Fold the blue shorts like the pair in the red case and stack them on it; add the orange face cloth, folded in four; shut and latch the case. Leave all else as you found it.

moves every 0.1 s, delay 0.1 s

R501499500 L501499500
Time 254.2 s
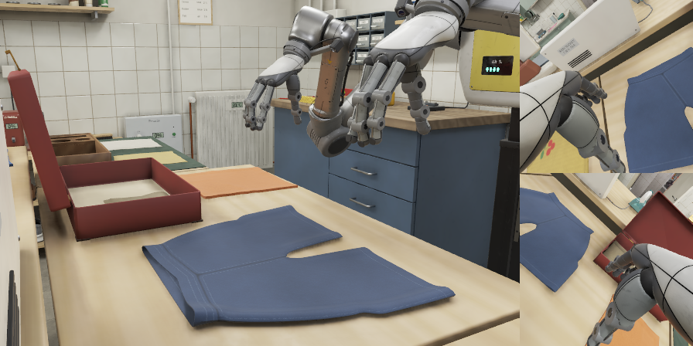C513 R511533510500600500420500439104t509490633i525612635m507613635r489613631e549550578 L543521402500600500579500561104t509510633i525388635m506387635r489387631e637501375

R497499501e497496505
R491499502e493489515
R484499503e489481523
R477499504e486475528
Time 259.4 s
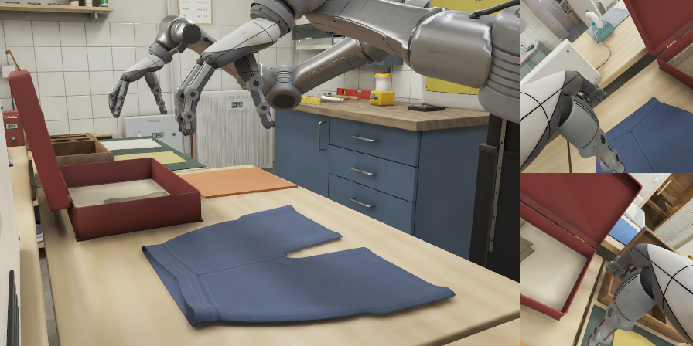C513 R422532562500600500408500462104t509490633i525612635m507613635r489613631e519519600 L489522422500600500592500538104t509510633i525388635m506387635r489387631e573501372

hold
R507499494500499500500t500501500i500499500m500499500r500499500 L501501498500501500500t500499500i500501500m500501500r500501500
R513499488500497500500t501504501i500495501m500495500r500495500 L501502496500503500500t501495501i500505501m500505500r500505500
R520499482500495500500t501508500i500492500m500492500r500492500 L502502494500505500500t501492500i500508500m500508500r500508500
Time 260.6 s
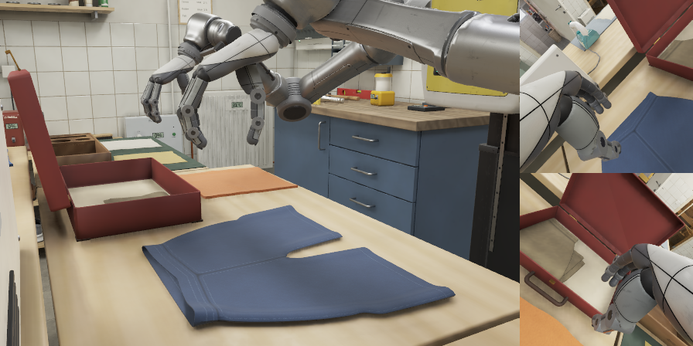C513 R447532538500600500417500444053t513516634i525585636m506585635r489586631e525528601 L489526415500600500598500517053t513484634i525415636m506415635r489414631e581502366

R532501471500493500500t501516498i499492499m500495499r500496500 L501505491500507500500t501484498i499508499m500504499r500504500
R532501471500493500500t500499500i500497500m500497500 L501505491500507500500t500501500i500503500m500503500
R531501471500493499500t500500501m500496500 L501505491500508500500t500500501
R531500471500493499500t500506499i500495499m500498499 L501505491501508500500t500494499i500505499m500502499
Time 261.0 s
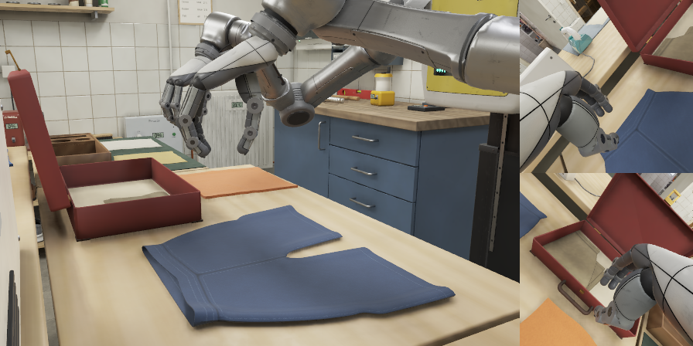C513 R461533526499600500424500435039t514524633i524578635m506580635r489580631e526531599 L489529411500600500600500506039t514476633i524422635m506420635r489420631e584502364

R531500471500492499500t500500501i500501500m500499500e498509485 L500504491501507501500t500500501i500499500m500500501
R531500471499492499500t500498500 L500504491500507501500t500502500i500498500m500499500
R531500471499493499500 L501505492500507500500
R531500471500493500500 L501505492500507500500
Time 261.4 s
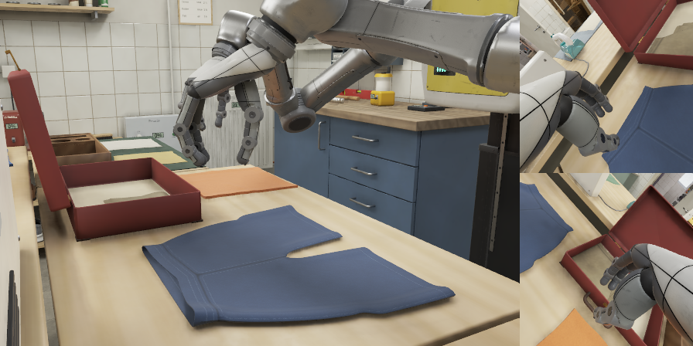C513 R474534513500600500431500427039t514523634i525579635m506579635r489580631e526535594 L488531408500600500600500495039t514477634i525421635m506421635r489420631e588502362

R531500471500493500500 L501504491500507500500
R530501471500493500500 L501504491500507500500
R529501471499493499500 L500505492500507501500
R528502470499492499500 L500505492500507501500
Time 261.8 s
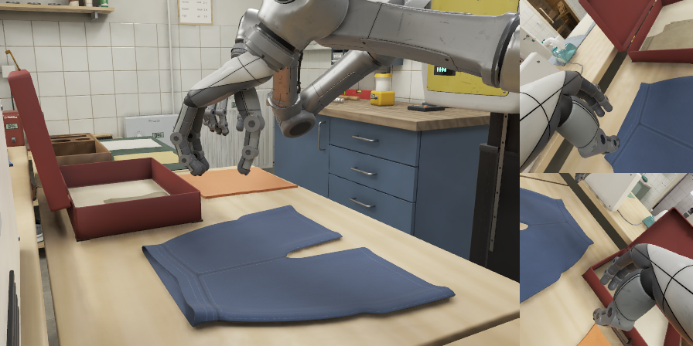C513 R487534500499600500439500421041t514522634i525579635m506579635r489580631e525538587 L488533404500600500599500484041t514478634i525421635m506420635r489420631e590501360

R527502469500492500500 L501504492500507500500
R527503469500492500500 L501504492500507500500
R526503468500490499500e496507472 L500505492500507500500
R525503467500490499500 L500505492500508500500
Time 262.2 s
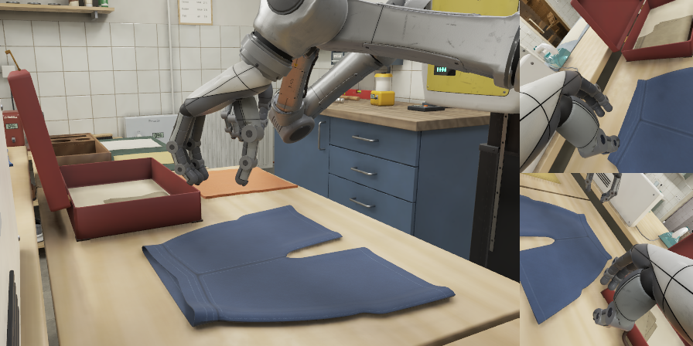C513 R498536487499600500449500414041t514522634i525579635m506579635r489580631e522540577 L488536400500600500596500473041t514478634i525421635m506420635r489420631e592501359

R524503467499490500500 L501505492500508500500
R524504467499490500500 L501504492501507500500
R523505466499490500500 L501504492500507500500
R523505466499490500500 L500504492500507500500
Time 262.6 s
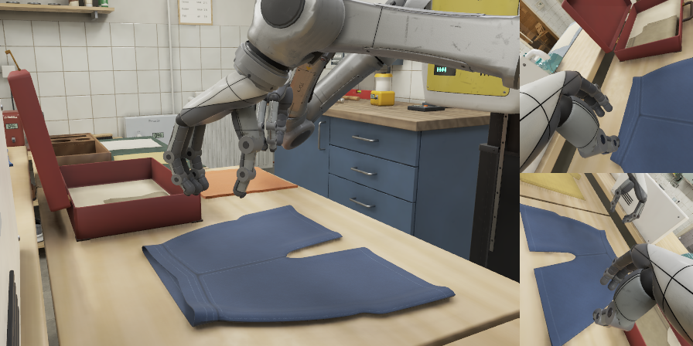C513 R509538472500600500463500407041t514522634i525579635m506579635r489580631e521542565 L488538396500600500593500463041t514478634i525421635m506420635r489420631e594500358

R522505466500490500500 L500505492500507500500
R522505466500490500500 L500505493500507500500
R522504466499490499500 L500506494500507501500
R522504467499490499500 L500506494500507501500
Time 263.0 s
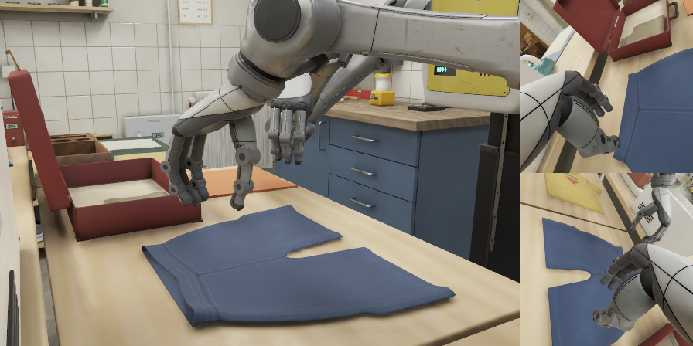C513 R518540457500600501477501403041t514522634i525579635m506579635r489580631e520542552 L488541393500600500588500452041t514478634i525421635m506420635r489420631e594500358

R522505467499490500500 L500507494500507500500
R523505466499490500500 L500507495500508500500
R523505466499490500500e505500470 L500508495500508500500
R522505467499490500500e506500470 L500508494500507500500
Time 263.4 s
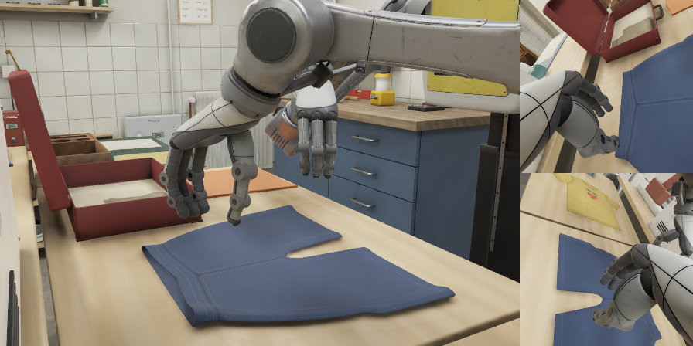C513 R528543441500600501492501400041t514522634i525579635m506579635r489580631e520541540 L487545390500600501582501443041t514478634i525421635m506420635r489420631e593500359

R522505467499490500500e503496472 L500509495500507500500e494500503
R522504466499490500500e494486476 L500510496500507501500
R522504466499491500500e486476479 L500510496501507501500
R521505467499491500500e483470480 L500511496501507501500
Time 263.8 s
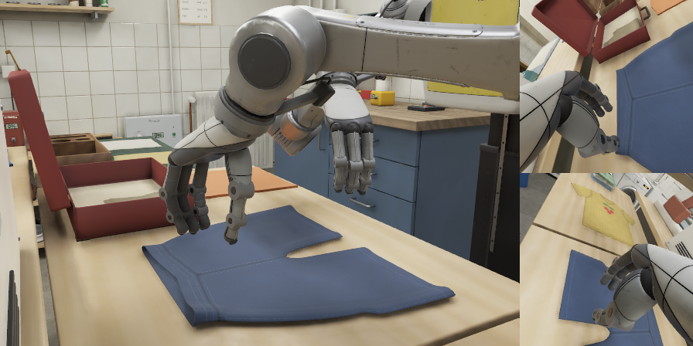C513 R537545426500600501508501400041t514522634i525579635m506579635r489580631e520538527 L487550387499600501575501434041t514478634i525421635m506420635r489420631e592501359

R521506468499490499500e486471479 L499511496501507501500
R520508470499490499500e496481477 L500512496501507501500
R519511471498490500500e505492476 L500512496501507501500
R518513472498491500500 L500513497502507501500
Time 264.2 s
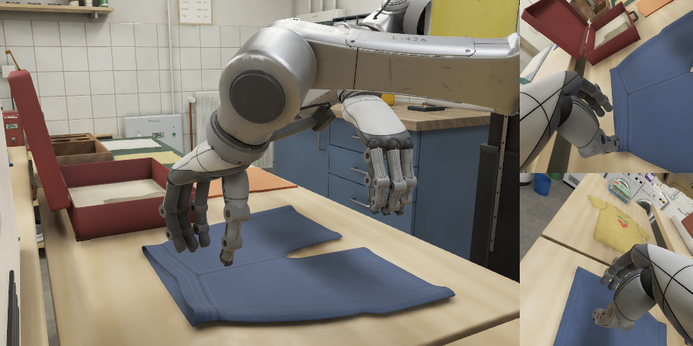C513 R546549412500600501522501403041t514522634i525579635m506579635r489580631e516527517 L487555385498600503567504426041t514478634i525421635m506420635r489420631e590503361

R517514473499491499500 L500514498502507501500
R516516473499492499500 L500515498501507501500
R515518475499493500500 L499515498501507501500
R512522481499494500500 L499513498501506501500
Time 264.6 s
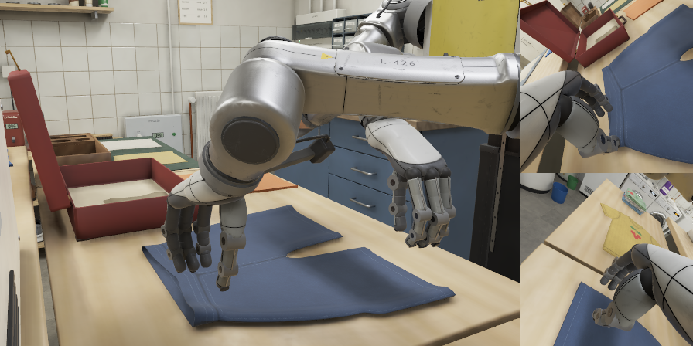C513 R554556399500600501535501406041t514522634i525579635m506579635r489580631e521525506 L486562383497600507559507420041t514478634i525421635m506420635r489420631e587506364

R508524488499495500500 L500511499500505501500
R504521493498497500500 L500507499500504500500
R503515495499498500500e502499497 L500505500500503500500
R501507498499499500500e498495497
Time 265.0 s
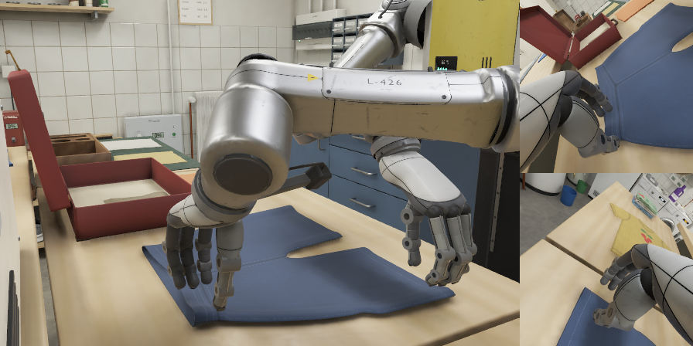C513 R557566394500600500541500409041t514522634i525579635m506579635r489580631e526527501 L486567382496600508553509416041t514478634i525421635m506420635r489420631e584509367

hold
hold
hold
hold
hold
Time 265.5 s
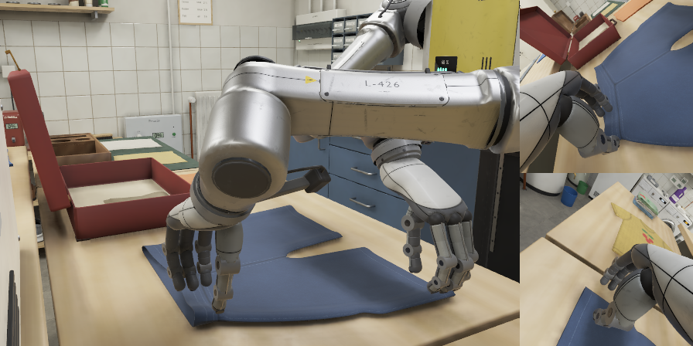C513 R557567393500600500542500409041t514522634i525579635m506579635r489580631e525526500 L486567382496600508552509415041t514478634i525421635m506420635r489420631e584509367

R500499502 L501498502
R500499503
R500499503 L502498502
hold
hold
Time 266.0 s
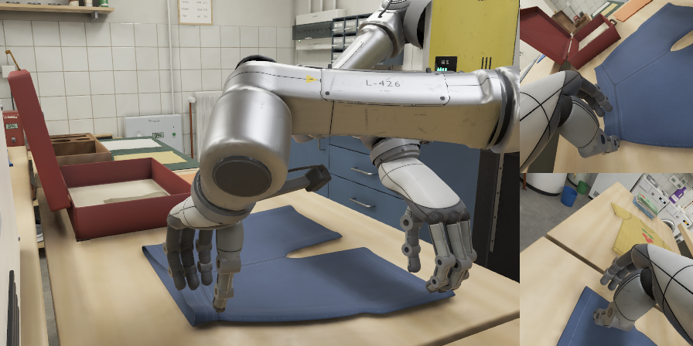C513 R557567394500600500542500409041t514522634i525579635m506579635r489580631e525526501 L486567382496600508552509415041t514478634i525421635m506420635r489420631e584509367

hold
R501503502 L500502502
R501508502 L500505502
R500510501 L501506501
R500509501 L501504501
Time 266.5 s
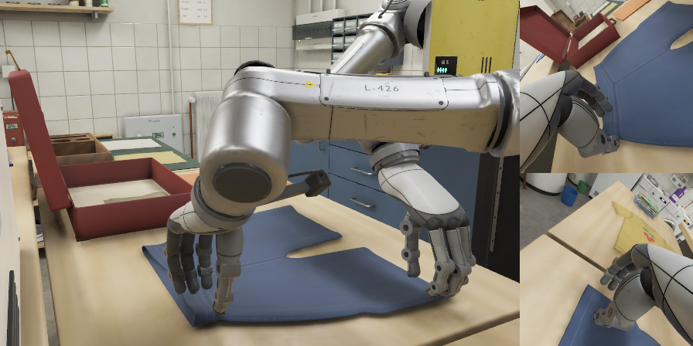C513 R557570394500600500542500409041t514522634i525579635m506579635r489580631e525527501 L486569382496600508552509415041t514478634i525421635m506420635r489420631e584509367

R501507501
R501504501
hold
L501500502
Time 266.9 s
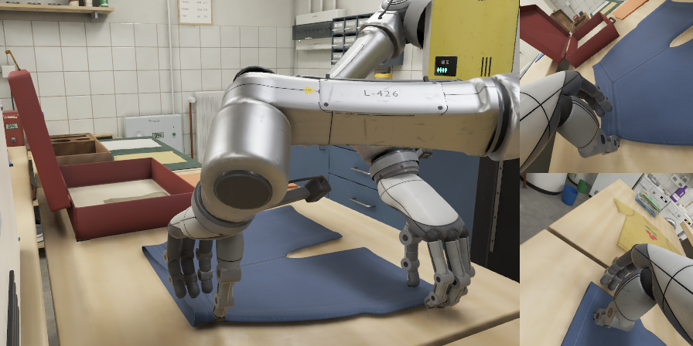C513 R557572394500600500542500409041t514522634i525579635m506579635r489580631e526528501 L486570382496600508552509415041t514478634i525421635m506420635r489420631e584510368

R500500502
R500501502 L501500501
R501502501 L501500501
R501502501 L501501502
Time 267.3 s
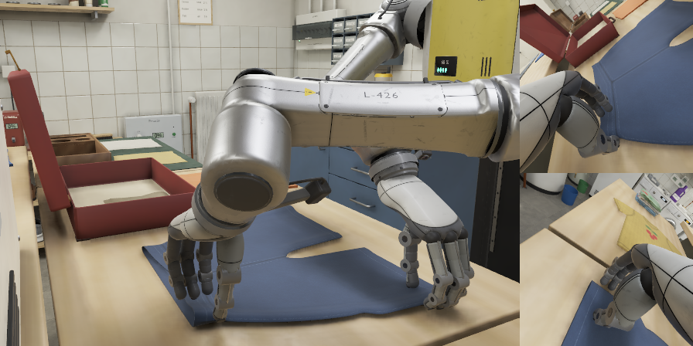C513 R557573394500600500542500409041t514522634i525579635m506579635r489580631e526529502 L486570382496600508552509415041t514478634i525421635m506420635r489420631e584510368

R500502501
L500500501
L500500501
L501500501
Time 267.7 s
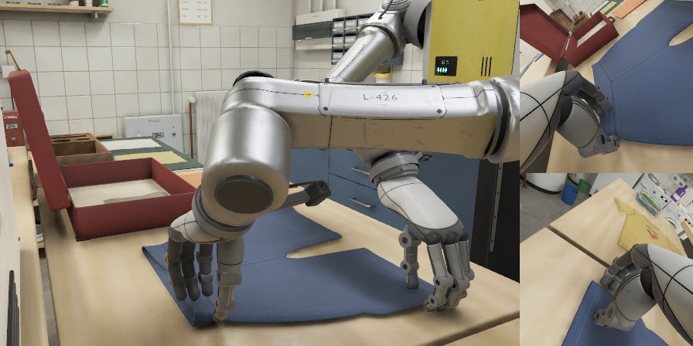C513 R557573394500600500542500409041t514522634i525579635m506579635r489580631e526529501 L486571382496600508552509415041t514478634i525421635m506420635r489420631e583511368

L501500501
Rt500500501 L501500501
L500500501
hold
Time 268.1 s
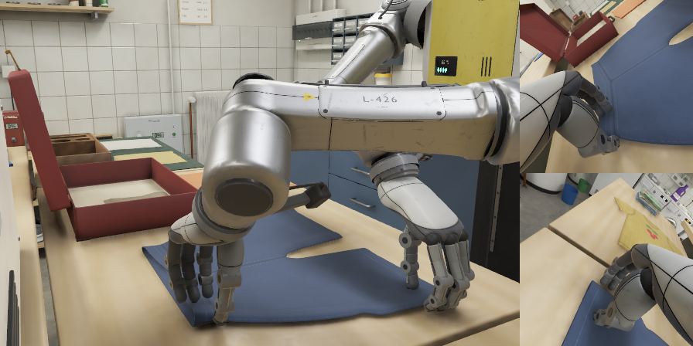C513 R557573394500600500542500409041t514522634i525579635m506579635r489580631e526529501 L486571382496600508552509415041t514478634i525421635m506420635r489420631e583511368

hold
L501499501
L501501501
L501504501
hold
